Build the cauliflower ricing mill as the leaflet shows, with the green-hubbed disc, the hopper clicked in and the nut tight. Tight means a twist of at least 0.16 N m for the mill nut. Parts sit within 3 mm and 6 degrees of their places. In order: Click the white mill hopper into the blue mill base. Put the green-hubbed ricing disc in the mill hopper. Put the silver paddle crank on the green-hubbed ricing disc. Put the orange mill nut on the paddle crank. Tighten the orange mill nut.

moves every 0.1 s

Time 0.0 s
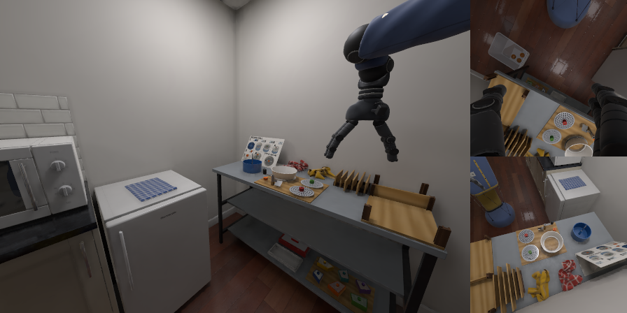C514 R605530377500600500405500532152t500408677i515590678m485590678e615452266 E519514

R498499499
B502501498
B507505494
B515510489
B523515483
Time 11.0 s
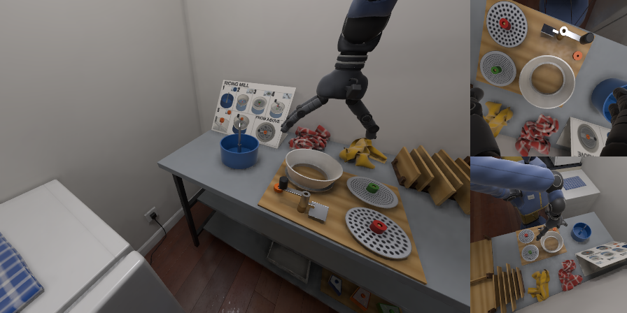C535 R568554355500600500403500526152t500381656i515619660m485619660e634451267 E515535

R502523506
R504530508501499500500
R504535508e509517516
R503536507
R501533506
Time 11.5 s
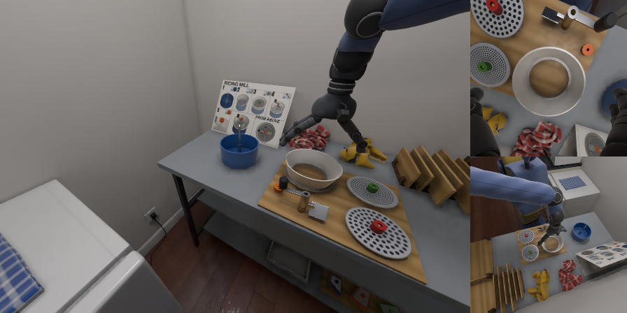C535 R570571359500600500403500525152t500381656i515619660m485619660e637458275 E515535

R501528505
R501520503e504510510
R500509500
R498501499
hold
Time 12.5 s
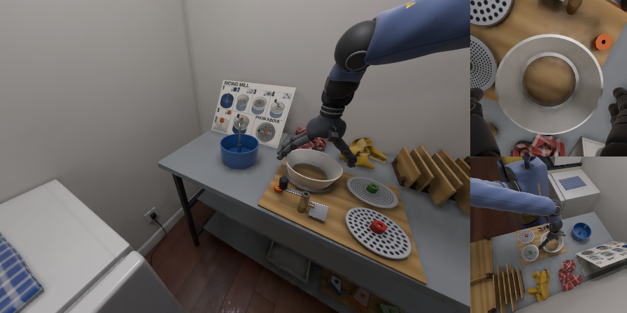C535 R570585361499600501403499525152t500381656i515619660m485619660e640465282 E515535

R498511499
hold
hold
hold
R499499499t500505505i500495503m500495503
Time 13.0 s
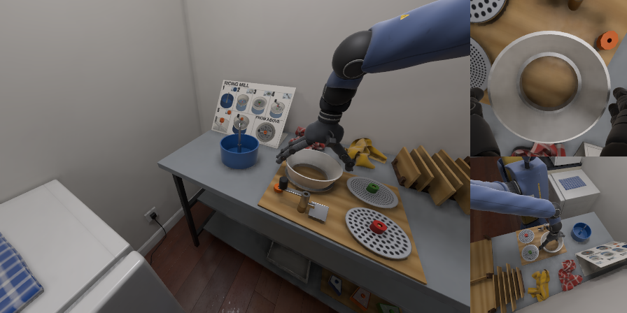C535 R570590361499600501403499525152t500381656i515619660m485619660e640467283 E515535

Rt500506505i500494503m500494503
Rt500506506
Rt500506505i500495502m500495502
Rt500506505i500495503m500495503
Rt500507506i500495504m500495504
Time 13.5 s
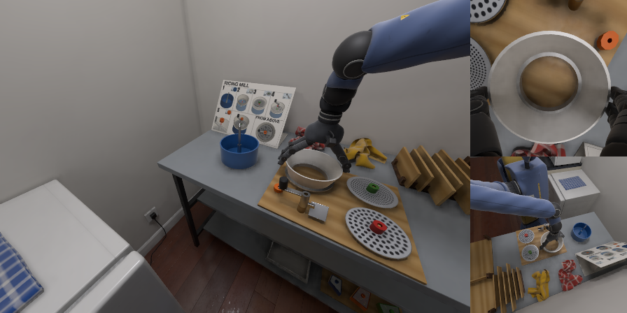C535 R570590361499600501403499525152t500388663i515611664m485611664e641467283 E515535

Rt500506505i500496504m500496504
Rt500501500i500496503m500496503
Rt500505503i500498501m500499501
Rt500512506i500493503m500493503
Rt500520510i500488506m500488506
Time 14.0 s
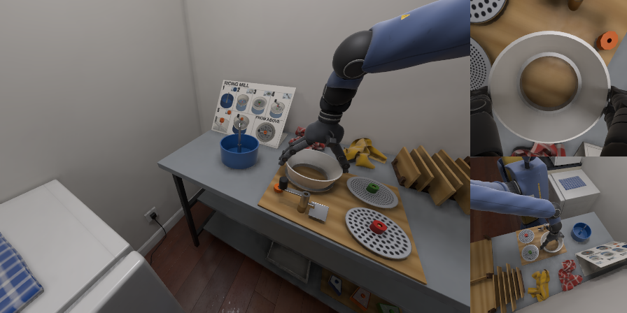C535 R570589361499600501403499525152t500392667i515608666m485608667e641467283 E515535

Rt500525512i500483508m500483508
Ri500483508
R498499499
R498495500e499497498
R499490500t500522510
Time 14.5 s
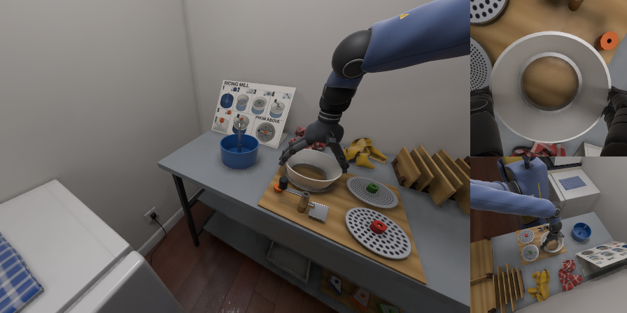C535 R570589361500600501403500525152t500395668i515608666m485607667e640466283 E515535

R499485500
R499485500
R499485500
R499487499
R499491499i500482509m500483508
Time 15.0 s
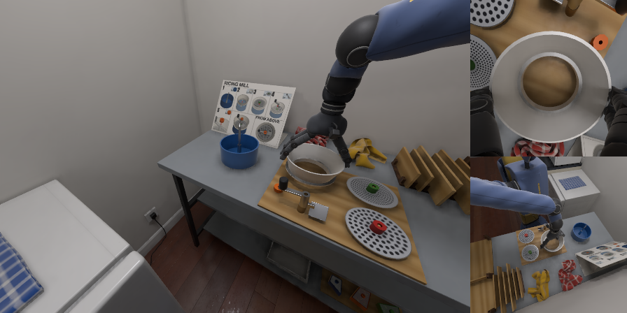C535 R570583361499600501403499525152t500395668i515608666m485607667e639463280 E515535

hold
hold
hold
R497488500
R495477501
R492469503e489487494
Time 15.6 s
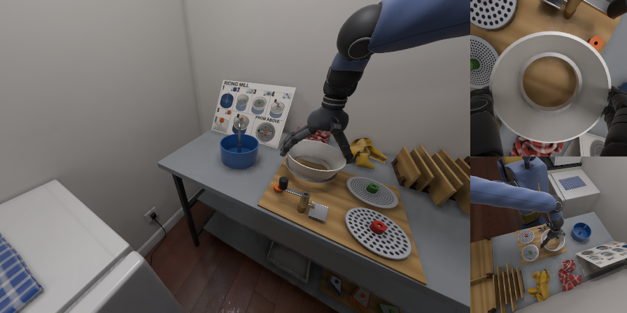C535 R570579361499600501403499525152t500395668i515608666m485607667e638462278 E515535

R491469505
R488467507t500520509i500481509
R485467507
R483468507e480485500
R482469508
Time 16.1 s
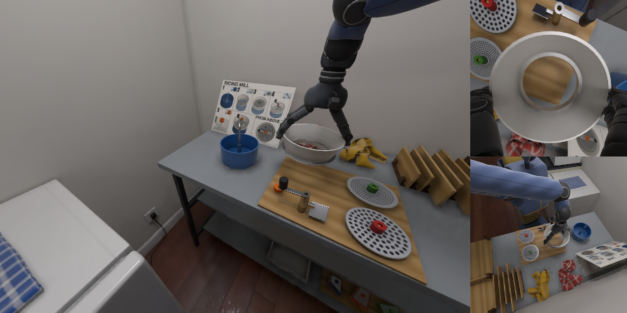C535 R564563365499600501403499525152t500395668i515607667m485607667e630454277 E515535

R477469510
R473470514
R466472518e467488514
R461474520
R458478520
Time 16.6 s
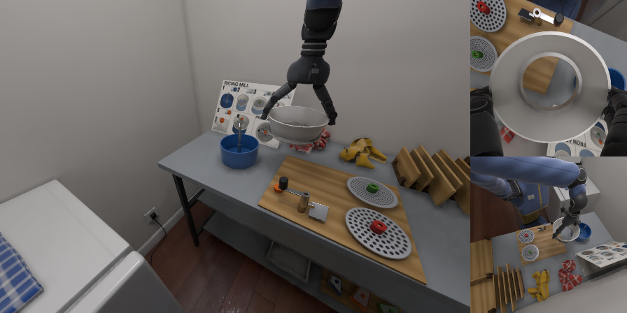C535 R549547373500600501403499525152t500395668i515607667m485607667e614447282 E515535

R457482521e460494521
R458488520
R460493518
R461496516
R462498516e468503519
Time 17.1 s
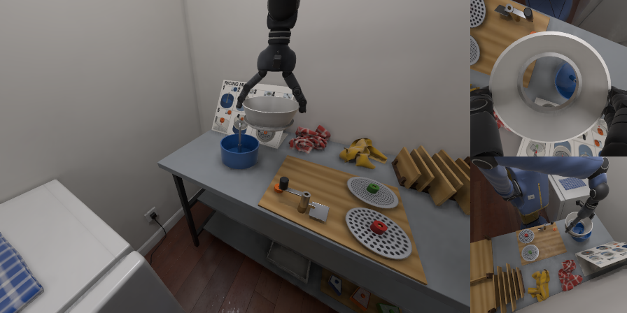C535 R528542384500600500403500525152t500395668i515607667m485607667e595445293 E515535

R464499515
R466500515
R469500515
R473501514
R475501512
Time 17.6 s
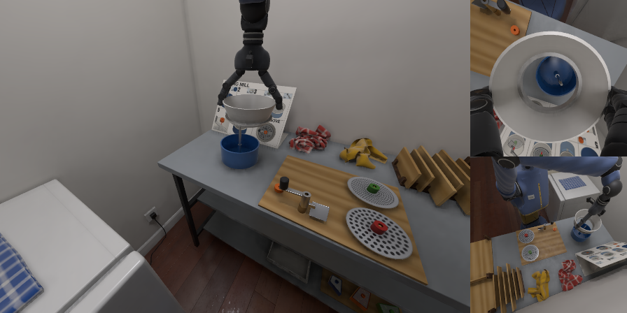C535 R512542392500600500403500525152t500398670i515605668m485604669e579447301 E515535

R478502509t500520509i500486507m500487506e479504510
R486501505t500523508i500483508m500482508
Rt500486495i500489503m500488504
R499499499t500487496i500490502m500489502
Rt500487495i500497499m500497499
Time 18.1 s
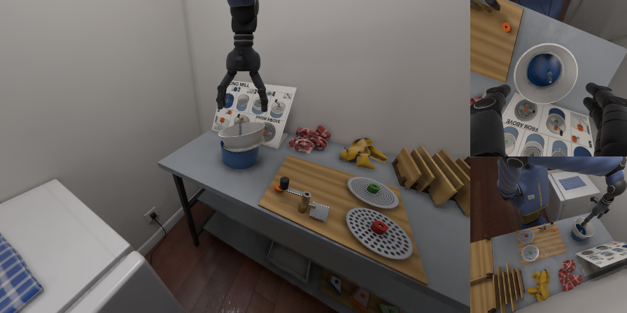C535 R506543395500600501403500525142t500416679i515580679m485580679e574448303 E515535

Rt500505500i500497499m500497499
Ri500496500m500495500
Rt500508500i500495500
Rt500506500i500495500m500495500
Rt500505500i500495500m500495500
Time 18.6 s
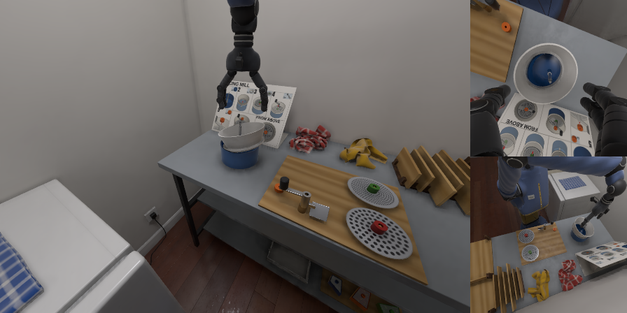C535 R506543395499600501403499525134t500418677i515574678m485573678e574448303 E515535

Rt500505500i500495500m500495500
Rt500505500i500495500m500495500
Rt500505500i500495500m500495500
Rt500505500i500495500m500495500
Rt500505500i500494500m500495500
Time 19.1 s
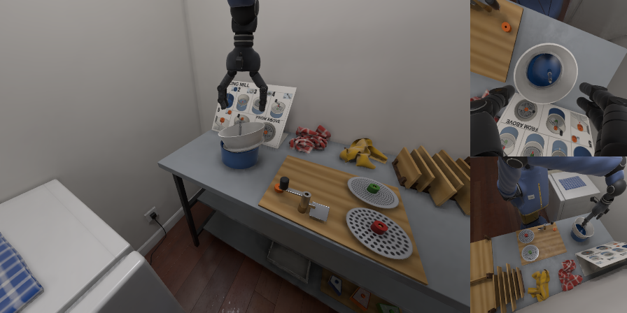C535 R506543395499600501403499525119t500425677i515567678m485566678e574448303 E515535

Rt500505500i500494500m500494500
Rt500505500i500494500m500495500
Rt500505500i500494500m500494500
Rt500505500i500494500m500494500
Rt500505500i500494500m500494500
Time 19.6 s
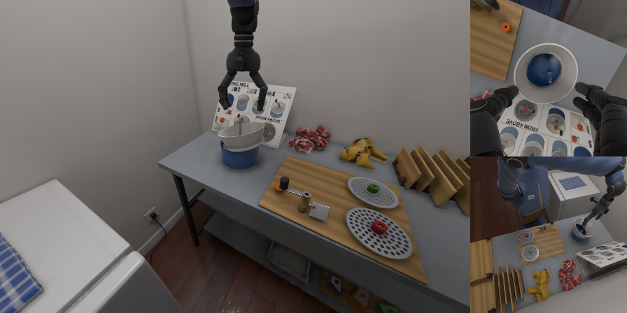C535 R506543395499600501403499525104t500432677i515559678m485559678e574448303 E515535

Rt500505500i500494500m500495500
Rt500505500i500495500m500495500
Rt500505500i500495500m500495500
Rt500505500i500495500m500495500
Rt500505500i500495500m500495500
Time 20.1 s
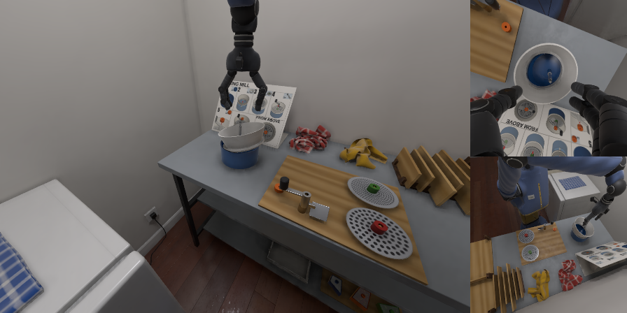C535 R506543395499600501403499525088t500440677i515550678m485551678e574448303 E515535

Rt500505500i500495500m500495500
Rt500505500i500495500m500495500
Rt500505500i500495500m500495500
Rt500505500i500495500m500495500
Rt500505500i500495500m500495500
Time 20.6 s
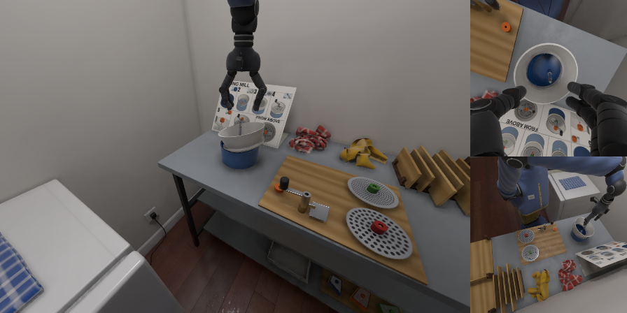C535 R506543395499600501403499525074t500447677i515543678m485544678e574448303 E515535

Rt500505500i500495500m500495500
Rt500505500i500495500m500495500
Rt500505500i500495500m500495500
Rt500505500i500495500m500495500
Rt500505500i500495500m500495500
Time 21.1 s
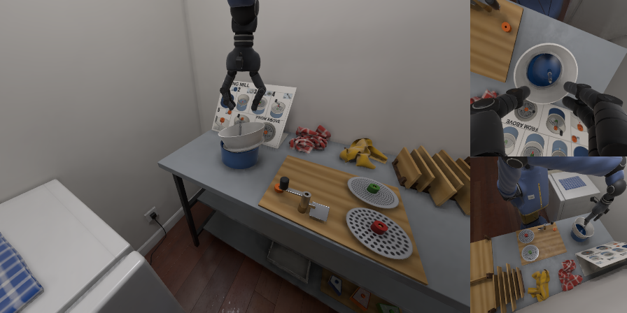C535 R506543395499600501403499525061t500454677i515537678m485538678e574448303 E515535

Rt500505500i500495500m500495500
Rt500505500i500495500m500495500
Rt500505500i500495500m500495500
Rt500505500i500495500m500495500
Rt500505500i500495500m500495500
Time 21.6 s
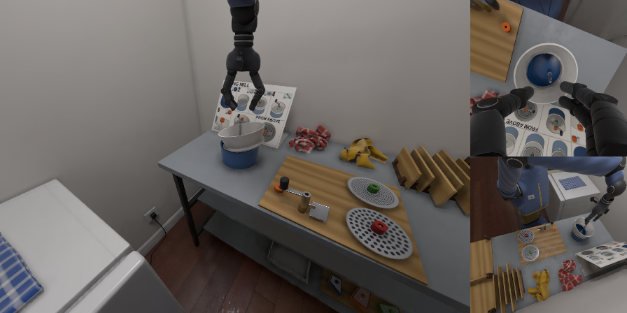C535 R506543395499600501403499525046t500462677i515529678m485530678e574448303 E515535

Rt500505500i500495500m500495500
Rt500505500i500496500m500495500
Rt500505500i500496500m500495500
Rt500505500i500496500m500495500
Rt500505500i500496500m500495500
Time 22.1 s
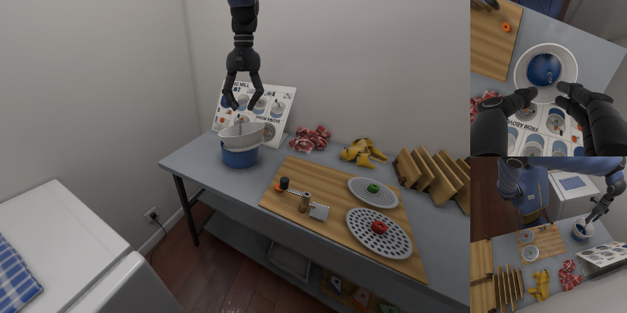C535 R506543395499600501403499525033t500468677i515524678m485524678e574448303 E515535

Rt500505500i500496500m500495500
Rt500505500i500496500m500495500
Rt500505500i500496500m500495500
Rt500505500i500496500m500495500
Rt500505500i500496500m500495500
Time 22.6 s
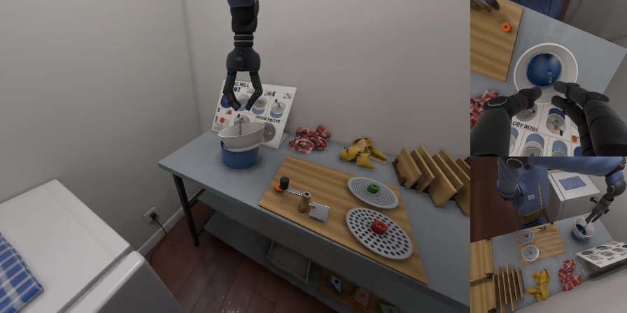C535 R506543395499600501403499525018t500477677i515518678m485516678e574448303 E515535

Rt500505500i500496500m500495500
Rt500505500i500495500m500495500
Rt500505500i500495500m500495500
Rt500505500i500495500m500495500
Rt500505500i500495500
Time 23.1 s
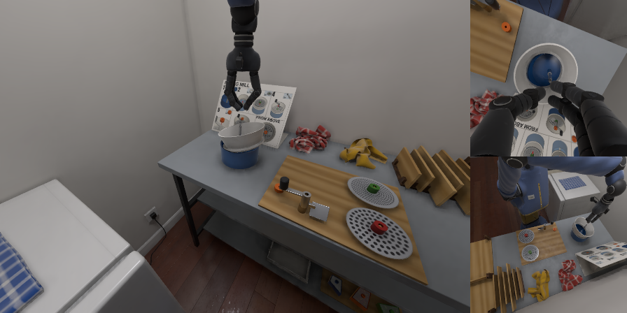C535 R506543395499600501403499525004t500484677i515511678m485509678e574448303 E515535

Rt500502500i500499500m500501500
R498500499500500499500t500492500i500512500m500514500
R498501499499500499500t500482500i500519500m500518500
R497503500499500499500t500478500i500522500m500525500
R497504500498500498500t500475500i500527500m500527500
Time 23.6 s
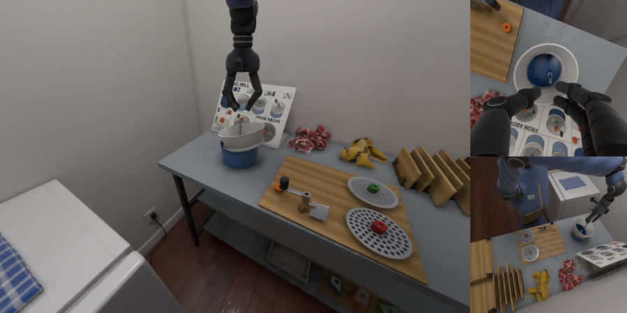C535 R506544395500600500403500525030t500471677i515525678m485524678e572448304 E515535

R496505500498500498500t500472500i500530500m500526501
R495505500498500498500t500471499i500531500m500531500
R497506500498500497500t500474500i500531500m500532500
R498507500498500497500t500474500i500524500m500527499
R497507499498501497500t500472500i500526500m500527500
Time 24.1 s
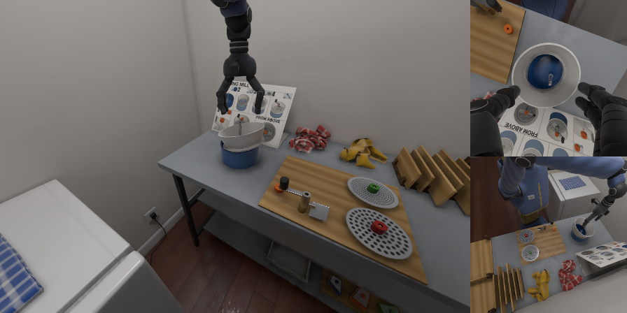C535 R505548395505600496403505525115t500431677i515568679m485568679e565449306 E515535

R498505499498501498500t500472497i500529496m500529496
R498505500498500498500t500474492i500530490m500530490
R499506501498500498500t500477487i500527486m500526486
R498505500498500498500t500477482i500524484m500525484
R498504500499500498500t500483486i500517489m500517489
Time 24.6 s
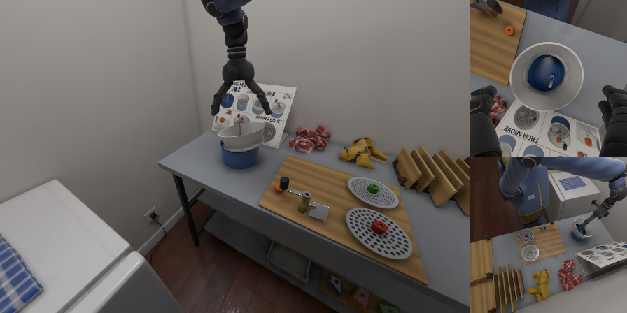C535 R505551395508599492404510525152t500391666i515609667m485609667e560451308 E515535

R498502499
hold
R499499499m500501499
hold
hold
R499502500499500499500
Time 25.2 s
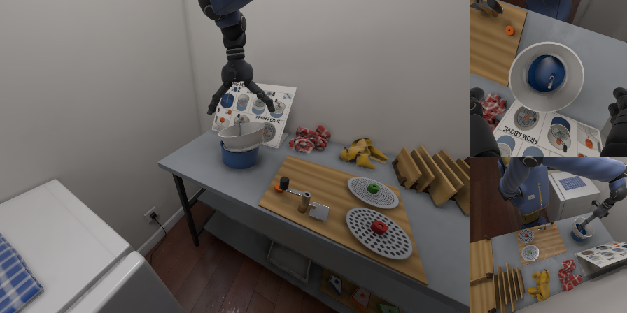C535 R504552395509599492404511525152t500381657i515619660m485618660e559451308 E515535

R499506500497500497500e478501502
R499510500496500496500e467501501
R498511500496500495500
R499513500496500495500e466507504
R500513499496500495500
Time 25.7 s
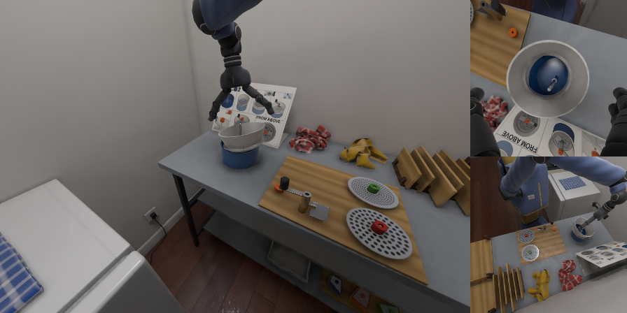C535 R505556396515598486405518525152t500381657i515619660m485619660e545452308 E515535

R500515498496500496500
R499516498497500497500
R500516498
R501516497500500499500
R502515497500500499500
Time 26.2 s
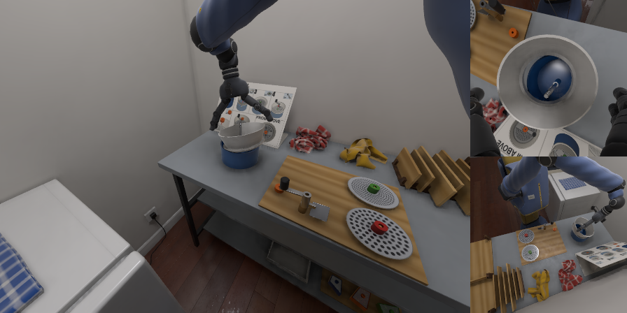C535 R505566395520596481406524523152t500381657i515619660m485619660e540456312 E515535

R501513496
R501510496
R502508497
R501505497
hold
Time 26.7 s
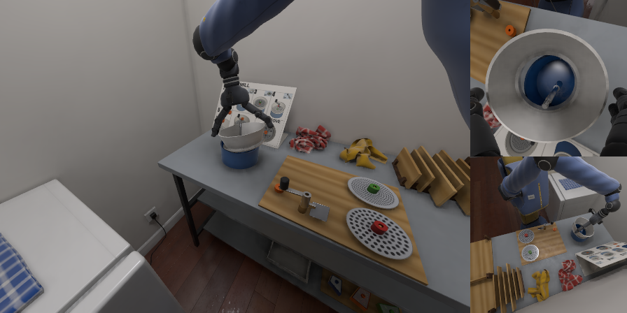C535 R506572394521596481406525523152t500381657i515619660m485619660e544458314 E515535

R499500499
hold
hold
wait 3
R500498498
hold
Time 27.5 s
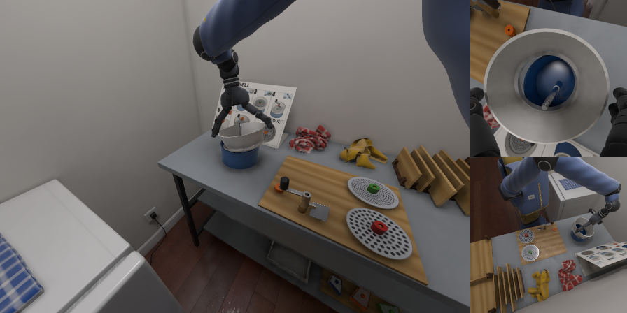C535 R506572394520596481406525523152t500381657i515619660m485619660e544458314 E515535

R500499499
hold
R499499499
R499496498
R499493498
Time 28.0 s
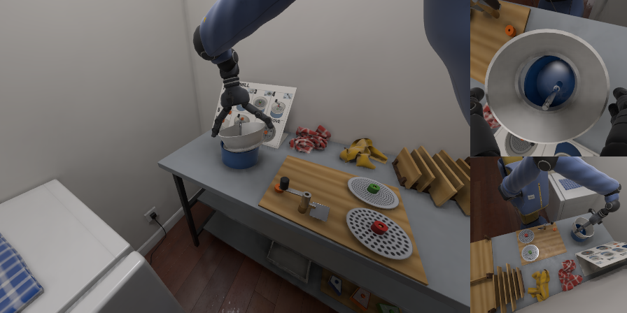C535 R506571394520596481406525523152t500381657i515619660m485619660e544458314 E515535

R499492497
R499494497
R499496498
hold
hold
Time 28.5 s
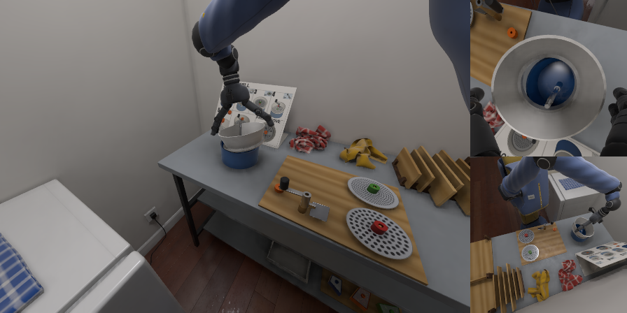C535 R506569393520596481406525523152t500381657i515619660m485619660e544457313 E515535

Rt500502501i500499500m500499500
Rt500506505i500494503m500494503
hold
Rt500504504i500494503m500494503
Rt500504504i500495504m500495504
Rt500504504i500495504m500495504
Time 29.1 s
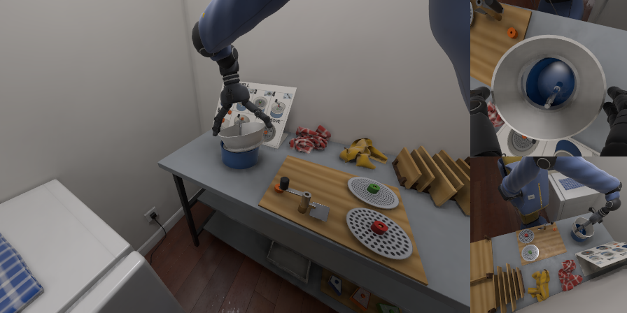C535 R506569393520596481406525523152t500388663i515611665m485611665e544457313 E515535

Rt500505504i500496503m500495504
Rt500506504i500492505m500494504
Rt500506505i500493505m500494505
Rm500495504
Rt500503501i500497501m500497501
